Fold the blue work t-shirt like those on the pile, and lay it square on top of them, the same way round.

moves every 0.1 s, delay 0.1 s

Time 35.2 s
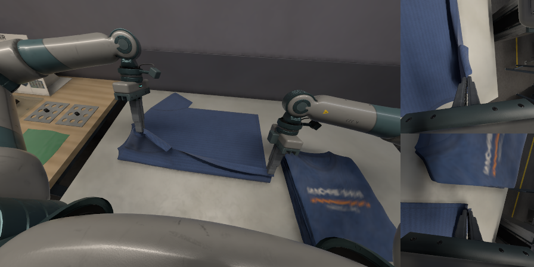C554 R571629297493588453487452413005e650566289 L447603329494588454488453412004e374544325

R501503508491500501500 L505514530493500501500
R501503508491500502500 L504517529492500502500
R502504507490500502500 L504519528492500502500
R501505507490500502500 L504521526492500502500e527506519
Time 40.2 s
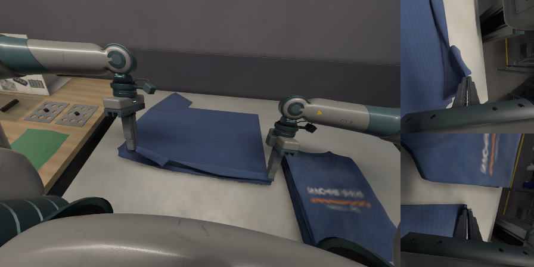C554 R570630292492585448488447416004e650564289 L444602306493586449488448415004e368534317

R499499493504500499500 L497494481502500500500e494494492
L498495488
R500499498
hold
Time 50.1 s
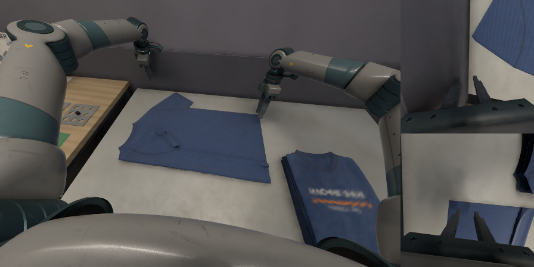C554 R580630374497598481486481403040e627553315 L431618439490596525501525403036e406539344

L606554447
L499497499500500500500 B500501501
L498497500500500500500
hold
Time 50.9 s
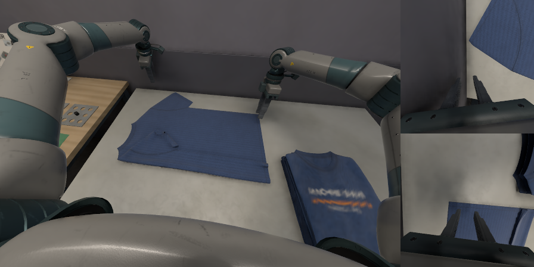C555 R580630373497598481486481403040e627552313 L430618438489596524501525403036e404539343

L498498484
L499497480
L500497479
L499497479
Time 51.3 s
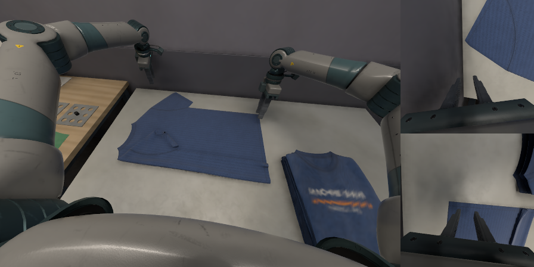C555 R580630373497598481486481403040e627552313 L430618432489596524501524403036e399537340

L499498479
L498498480
L499498483e492496495
Le497497498
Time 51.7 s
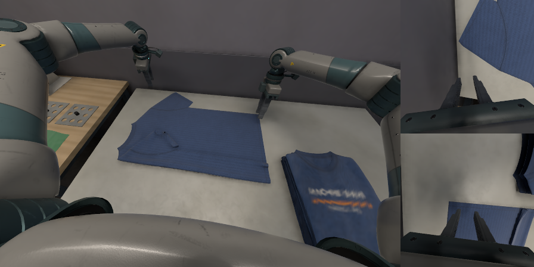C555 R580630373497598481486481403040e627552313 L430617426489596524501524403036e394536337

hold
L501499498
hold
hold
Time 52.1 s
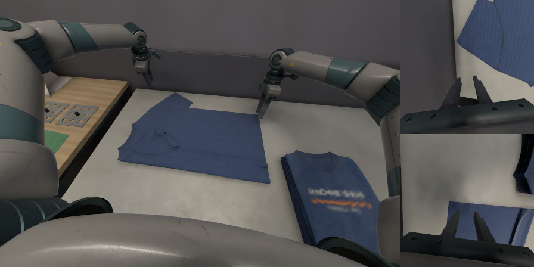C555 R580631373497598481486481403040e627553313 L430618425489597524501524403036e393536337

hold
hold
L501498499
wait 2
R501500499 L505499498501495498500
R501500500501500500500 L509500496501490496500
R501501500 L512501495501485494500
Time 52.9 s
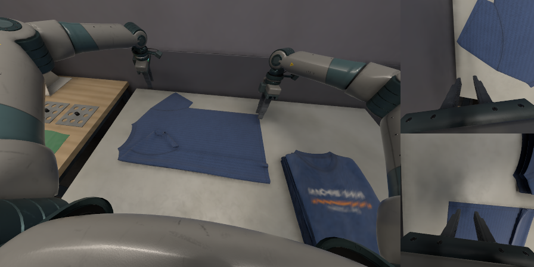C555 R580631373497598481486481403040e627553313 L431618425490597524504524403036e393536337

R500501500502500500500 L513502494501483493500
R501502501 L514503494501482493500
R501502501502500499500 L515503493501482493500
R501503502 L516502493501482493500e506501503
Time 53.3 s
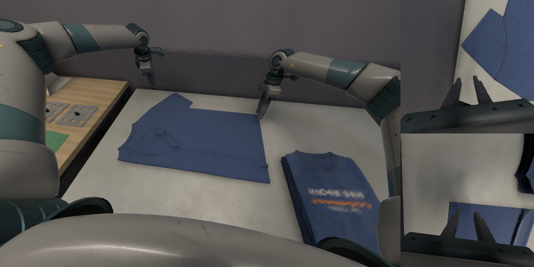C555 R580631374497598483486483403040e627553313 L435619423493597523526524406036e394537337

R501503501502500500500 L516502493501481492500e505500502
R500503502502500500500 L516502493501481492500
R501502502503500500500 L515502493501480492500
R500502502 L516502493501481492500
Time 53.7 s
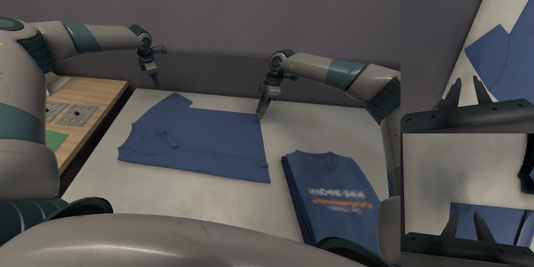C555 R581632375498599485486485402040e627553313 L440619421496597523548522415036e394536337

R501503502503500500500 L515503493501481492500
R501504502 L515503493501481492500
R501504503503500499500 L515502493501481493500
R501504503503500499500 L515501494501482493500
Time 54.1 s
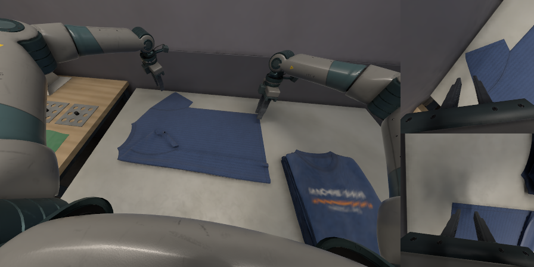C555 R581633376498599488486488402040e628554313 L446621419500597524568518429036e394537337

R501504502 L515501494501483493500
R501504502503500500500 L514501494501483493500e504501502
R501504502 L513502494501484494500e504500502
R501504502503500500500 L512502497500488495500
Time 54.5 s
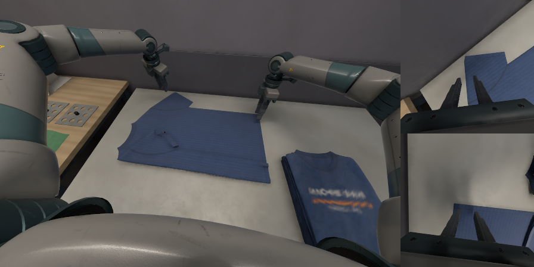C555 R581635377499600491485491401040e628555312 L451621418502597525583512445036e394536338

R501504502503500499500 L512504500500491497500
R501505502 L512507503500492497500
R500504502503500499500 L512509504500492498500
R501504502 L512510506500491497500
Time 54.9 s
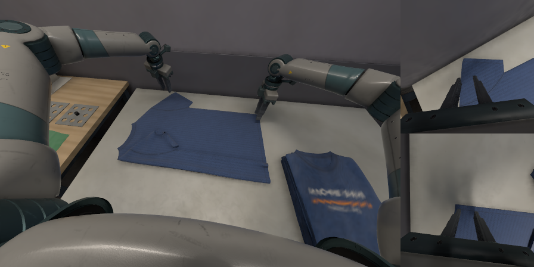C554 R581637378499600494485494401040e629556312 L455624418503597526589509456036e397538339

R500503501503500500500 L513511507500491497500
R501503502 L513513508500490497500
R501502502502500500500 L512515510500489497500
R501502502502500500500 L511516511500489497500
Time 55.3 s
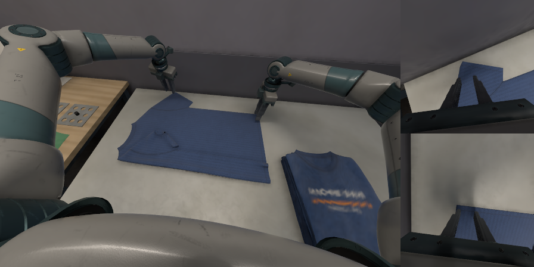C554 R582639379500600496485496401040e629556312 L459628421504597526594505466036e402541342

R500502502502500500500 L510516511500489497500
R500501501502500500500 L507516510500490498500
R500501501 L506515510500491498500
R500501501502500500500 L503514509500492498500e517512507
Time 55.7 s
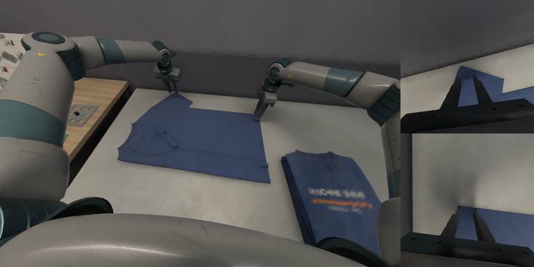C555 R582639380500600499485499401040e629557311 L462634425503597526598502478036e407546345

R500501501 L503512507500494498500e514509505
L501507505500496499500
hold
L500500499
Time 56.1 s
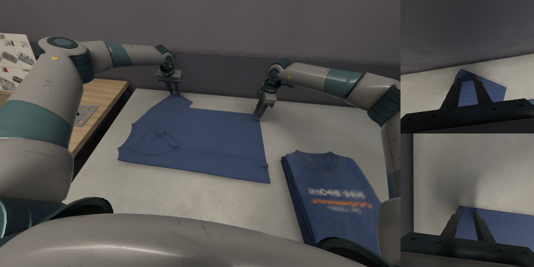C555 R582640380500600500485500401040e630557311 L463639428503597525599500485036e411548346

hold
R500499499
hold
hold
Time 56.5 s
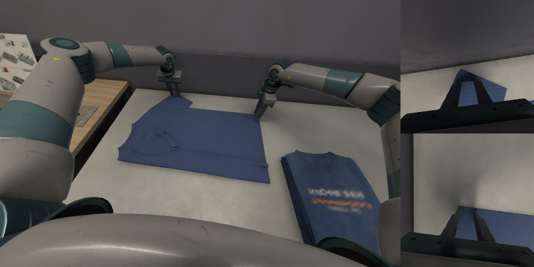C555 R582641380500600500485500401040e630557311 L463639428503597525599500486036e410548346

R501499499
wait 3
R500500499 L499500500
R500501499 L499501500501500500505
R500502499 L499504501
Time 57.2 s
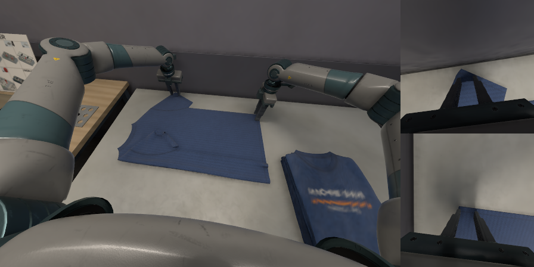C555 R582641380500600500485500401040e630557311 L463639428503597525599500485038e410548346

R500504499 L498505502
R500504499 L498506503
R500505499 L498506503
R500504499 L499505502
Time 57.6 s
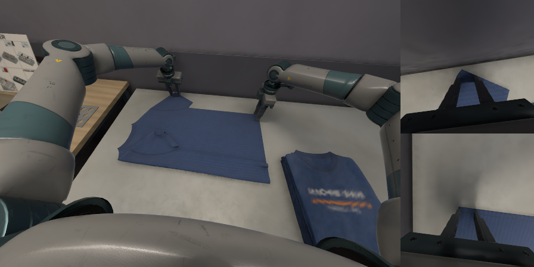C555 R582642381500600500485500401040e629558311 L462641429503597526599501485041e411550346

R500503499 L499503500500500500503
R500502499 L499501500500500500497
hold
hold
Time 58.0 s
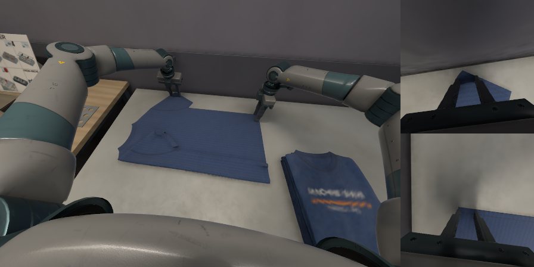C554 R582643381500600500485500401040e629559311 L462642430503597526599500485038e412551346

hold
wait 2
R500502498500500500495 L500501499500500500497
R499501497500500500490 L500501499500500500492
R499501496
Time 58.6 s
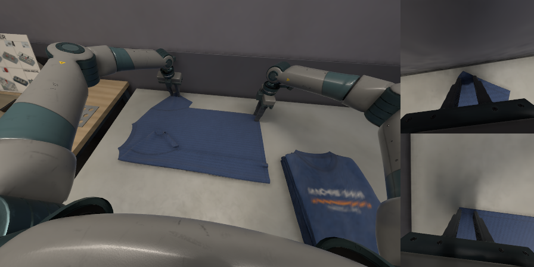C554 R582643381500600500485500401031e629559311 L462642430504597526599500485031e412551347

R499501496500500500496 L499501499500500500496
R499501495
R499501496500500500496 L499501499500500500495
R499501495
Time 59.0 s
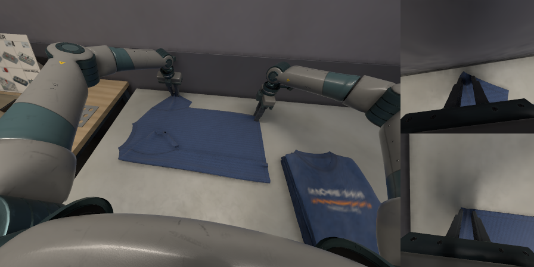C554 R582643380500600500486500401022e630558311 L462642430504597526599500485022e412551346

R499502496500500500495 L499501499500500500495
R500502495
R500502495500500500496 L499501499500500500496
hold
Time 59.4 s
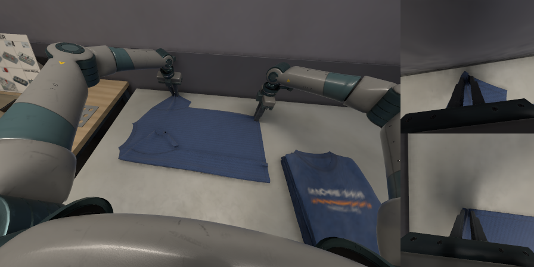C554 R582643379500600500486500401014e630558311 L462642430504597526599500485014e412551346

R500502496500500500496 L500501499500499501496
R500502496
R500502495500500500497 L500500499500500500497
hold
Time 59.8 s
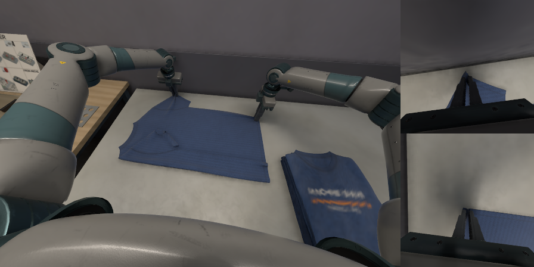C554 R581643378500600500486500401006e631558310 L462642430503597526599500486005e412551347

R500502496
R500502495
R500502495
hold
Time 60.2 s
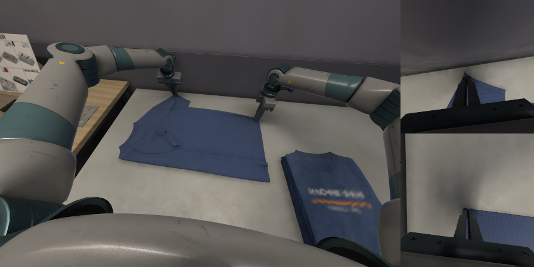C554 R581643377500600500486500401006e632558309 L462642430504597525599500485005e412551346

R500502497
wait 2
R500499497 L499495497
R500496496501500499500 L499490494501500500500
R500492496502500499490 L498483492
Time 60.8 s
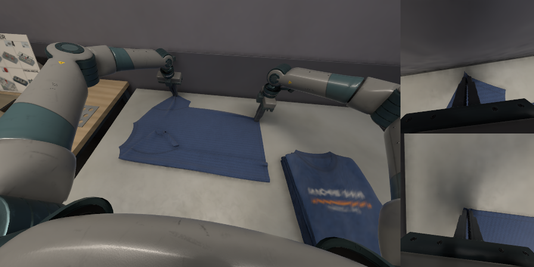C555 R581643376500600500486500401006e632558309 L462641429504597526599500485005e411550346

R500489495503500499500 L499478490502500500500
R499487494503500500500 L499475486502500500500
R499488493504500500500 L498474482502500500500e486482494
R498489493505500500500 L497474478502500500500e482480491
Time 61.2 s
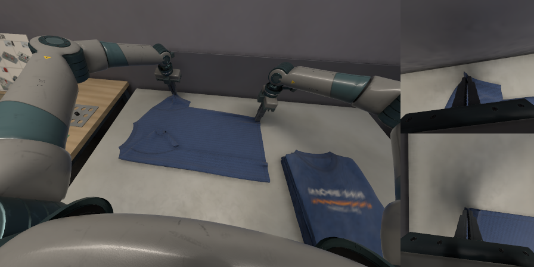C555 R581639374501600504486504401005e634556307 L461634425504596528599500485005e405545344

R499490492505500499500 L496472475503500500500
R499490492505500499500 L495472473504500499500
R499490492505500499500 L494471471504500499500
R498490492506500499500 L495471470503500499500
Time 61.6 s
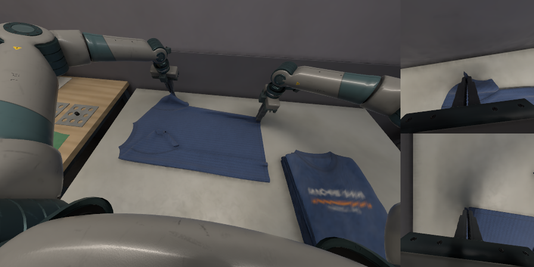C554 R581636372502599510486510402005e638554304 L460624417504594533599500486005e396537339

R498490492506500500500 L496470469503500500500
R499490491506500500500 L496470469503500500500e480482485
R499491490506500499500 L495472469504500500500e480483484
R499492489506500499500 L496475468504500499500e480486484
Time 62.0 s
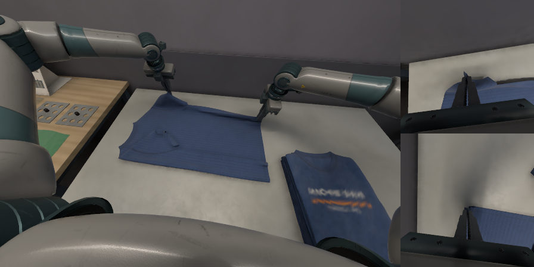C554 R580633369502598517486517403005e641553301 L458614406505593537599501486005e388531333

R499493488507500499500 L496479466504500499500e480490484
R499494488507500499500 L495483465503500499500e481492484
R499495487506500499500e507498492 L495485465503500499500
R498496488506500499500e506498494 L495486468503500500500
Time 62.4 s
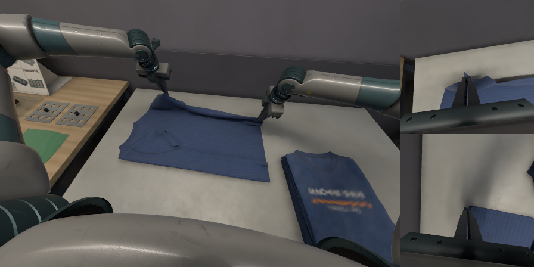C554 R580630366504597525486525404005e644552297 L457607395506591541599500486005e380527327

R498495489505500499500 L495487471503500500500
R498496490505500500500 L496489474503500500500
R499496492505500500500 L497490476503500499500
R499497493504500500500 L498492479
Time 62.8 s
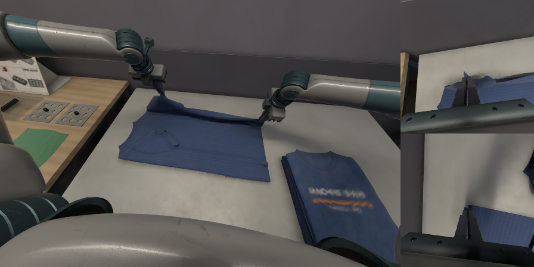C554 R579629363504595531486531406005e647551295 L456603386506589545599500486005e375526322

R499498493503500499500 L498493482502500500500
L500495488
R500499497
hold
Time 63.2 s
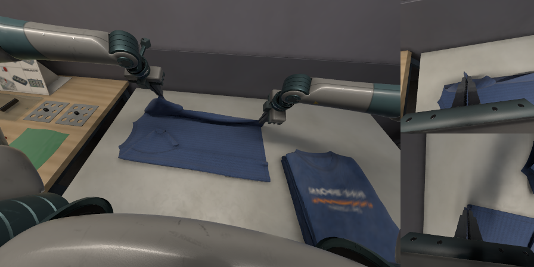C554 R579628361505594533487534407005e647551294 L455601381506588547599501486005e373526320

hold
hold
R500499499501500500500
hold
hold
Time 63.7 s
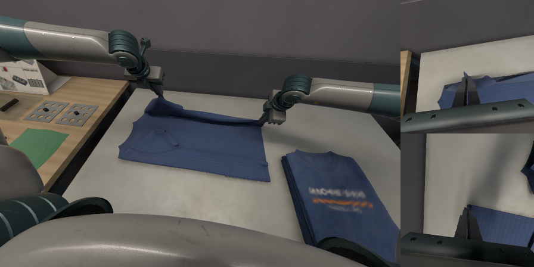C554 R579628361505594534487534407005e647551294 L455601381506588547599501486005e373525320

hold
hold
R501499500500501500500 L501499501 B499499501
R502499500 L502499503 B498498503
R503499501 L504499505500501500500 B496497505
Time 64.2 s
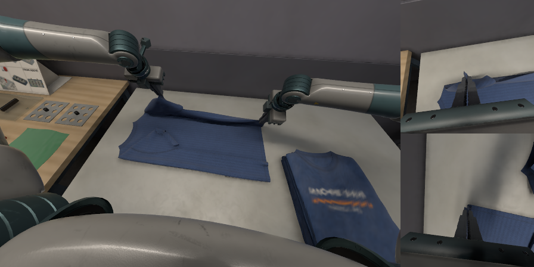C554 R580628361505594534486534407005e647551294 L456601382506588547599501486005e374525320

R505499501500502500500 L506499507500502500500 B495496507
R506498502 L507499510 B493495509
R507499502501503500500 L509499512500503500500 B492494511
R508499503501503500500 L511499515500503500500e512497510 B491493513
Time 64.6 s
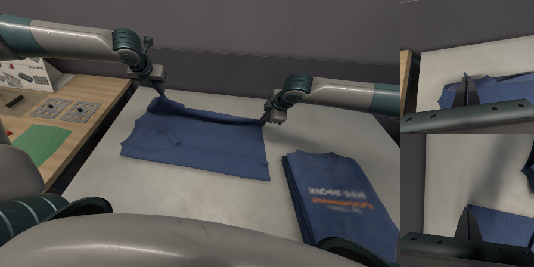C554 R581628362506594533484534407005e648551293 L458602385507588546599501484005e376525322

R508499503501503500500 L512499516500503500500 B490493514
R510499504500503500500 L513499519501503500500 B488492515
R510499504500504500500 L514499519501504500500 B487491516
R511499504500504500500 L515498520501504500500 B487491518
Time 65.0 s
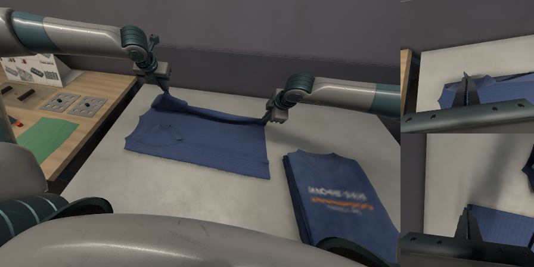C554 R585628364507594533481534408005e648552292 L462602392509588546598501480005e380525326

R512499504500504500500 L517498521500504500500 B487491518
R512500504500504500500 L517499523500504499500 B487490519
R513499504500504500500 L517499523500504499500e520500514 B486490519
R513499504501505500500 L518498522501505500500 B486490519
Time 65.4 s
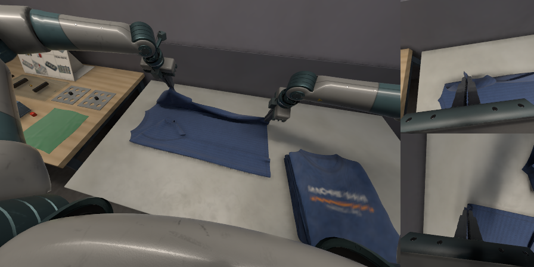C554 R589629365508594533476534409005e649552291 L468602400512589545597500475005e386525330

R513498503501505500500 L519498521501505500500 B486490519
R512499503501504500500 L518499521501504500500 B486490519
R512500504500504499500 L518500521500504500500 B486490518
R512499504500504499500 L517499520500504500500 B487491517
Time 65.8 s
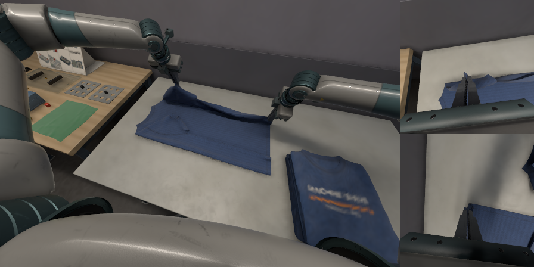C554 R593629367510594533471534411005e650552290 L474602408514588545595500470005e393526335

R511499503500504500500 L516498518501504500500 B488491517
R510499502500503500500 L515499517501504500500 B489492516
R509499502500503500500 L514499515 B490492514
R509499501500503500500 L514498513500503499500 B491493512
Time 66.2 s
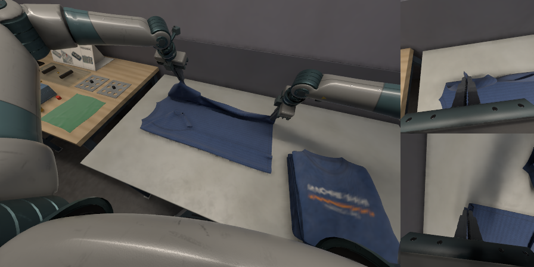C554 R597629368512594532468534412005e650552289 L480602414516588544594501465005e399527338

R508499501501503500500 L512499511e516501507 B492494511
R507499501 L510499509500502500500 B493496509
R504498501501502499500 L507499508501502500500 B494497507
R503498501 L505498506 B496497505
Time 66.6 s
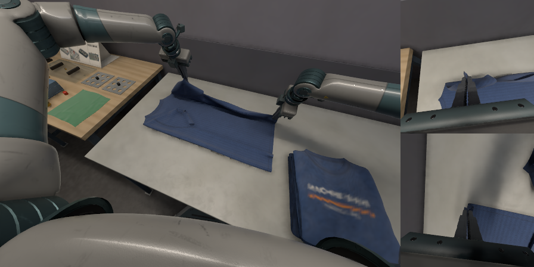C554 R599628369513594532465535413005e651552288 L483601418517588543593500463005e403527340

R501498500500501500500 L503499503 B498498504
hold
L501500500
R500499499
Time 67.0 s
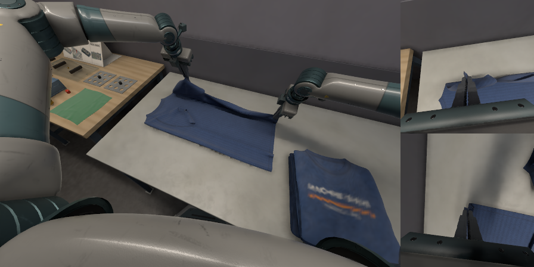C554 R600628369513594532464534413005e651552288 L484602419517588544593500462005e404527341

hold
hold
R499499499
hold
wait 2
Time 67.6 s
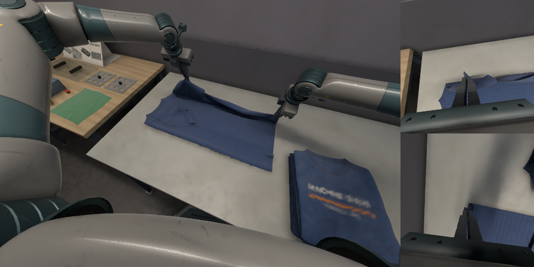C554 R600628369513594532464534413005e651552288 L485602419517588544593500462005e404527341

R499499497501501499500 L499500496501501500500
R499499495503501499500 L499502493501502499500
R499500493504501498500 L497503490
R498501493505501498500 L496504489502501499500
R498501492506500497500 L496504488503500499500
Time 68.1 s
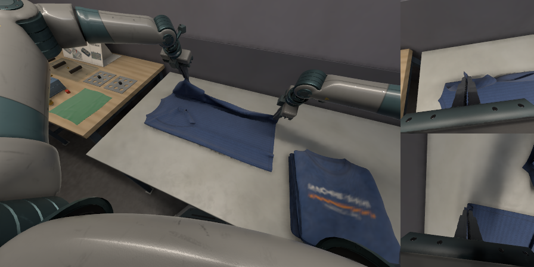C554 R600628368514593535464538415005e652553287 L484603417519588544592500461005e401528340

R498502492506500497500 L495505487503500499500
R499502491507500497500 L495506486503500499500
R498502491507500497500 L494507485503500498500
R498502490507500497500 L493510483503500498500
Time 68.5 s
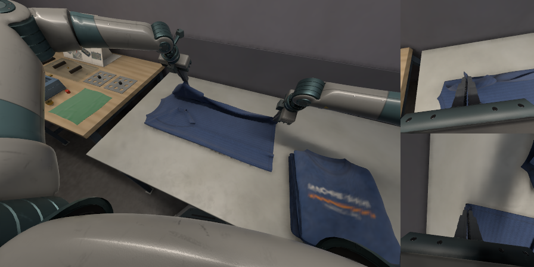C554 R599630365518589541465545418005e653555285 L483605413520586548592500461005e397529338

R497502490507500497500 L493513481504500498500
R497503490507500497500 L492516480504500498500e485509494
R497503490507500497500 L492517479504500498500
R498504490507500497500 L491518479504500498500
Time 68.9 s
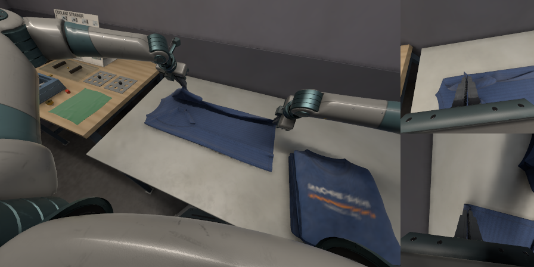C554 R598631362521585549467553422005e654557283 L480610407522583552592500461005e391532335

R497504490507500497500 L492520478505500498500
R497504491508500497500 L491521478505500498500
R497503491508500496500 L492520477505500498500
R497503491508500496500 L492519478505500498500
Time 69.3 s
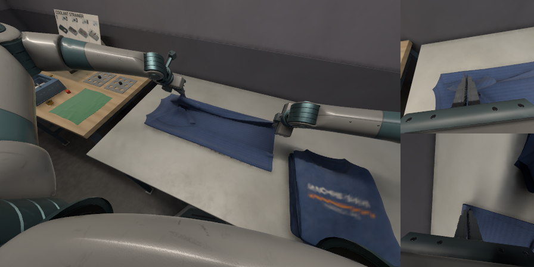C554 R598633359523580556469560427005e655561282 L478617400524579556592500461005e385539333

R497502491507500497500 L493518478505500498500
R497503492507500497500 L492517480504500498500
R497502492506500497500 L492517480504500498500
R497502492506500497500 L492515481504500498500e488517492
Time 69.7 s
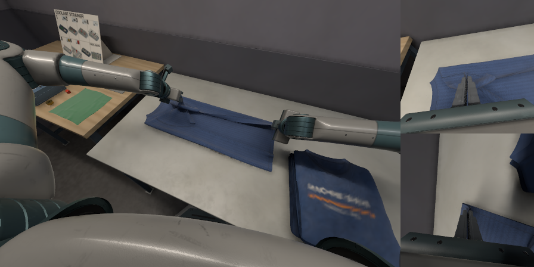C554 R597634356526574562471568432005e655564282 L475623393525576560592500461005e380546330

R496501493506501498500 L493514481505500498500
R497502493506501498500 L493512482504500498500
R497502493506500498500e497505504 L493512483504500498500
R497502494505500498500e495495509 L493511485503500498500
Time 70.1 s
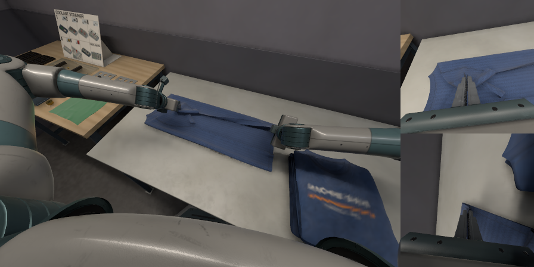C554 R596635354529569567473573437005e654568282 L473628387527572564592500461005e375552327

R494502495505499498500e491481519 L493511485503500499500
R484504496503498500500e479463537 L495508488503500499500
R481506496502498501500e468443551 L496507490e498510497
R492502497501500500500e457424556 L497505493502500499500e497506497
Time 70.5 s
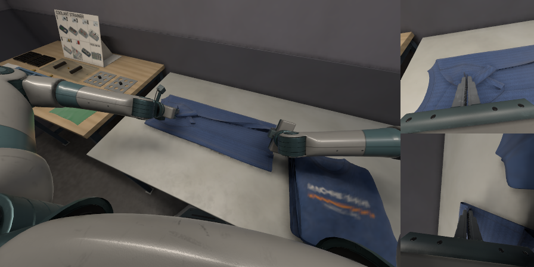C554 R592636353528564571475577441005e648557292 L471632382528569567592500461005e372556324

R511495497501502497500e455420546 L497504493e497505497
R517493496501503496500e466442530 L497504491502500499500e496506496
R512495496500503497500e480472516 L497503491e497507496
Re490493508 L499501494
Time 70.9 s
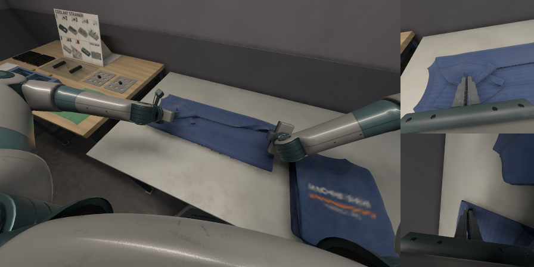C554 R594635352530562572476578443005e637536304 L470633380529567568592500461005e372558323

hold
hold
hold
R500499499501500500500
